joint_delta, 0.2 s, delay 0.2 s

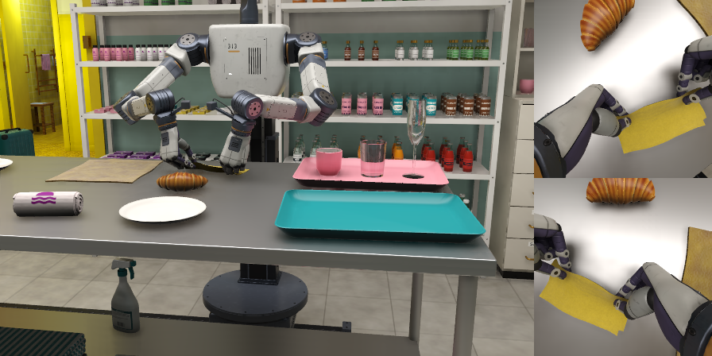R joints 46 31 -50 90 62 -88 70, 526 -95 919, -50 48 -72, 74 -18 -64, 0, tips 16 32 124, 18 47 124, 6 45 62, -10 43 55, -22 42 51. L joints 55 13 -51 66 62 -93 38, 558 33 919, -67 -19 -72, -74 19 64, 0, tips 16 -40 124, 17 -53 126, 6 -45 63, -10 -43 56, -22 -42 51. Torso joints 771. Base. Camera 2134 417 1288, -96 -16 -24, -17 99 -1

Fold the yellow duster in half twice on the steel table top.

R501502499507491505502500t501514496i502487494m500499501r500499501l500500501 L497505500515493509503501t503470484i507534481m500501501r500500501l501500500 B500500500
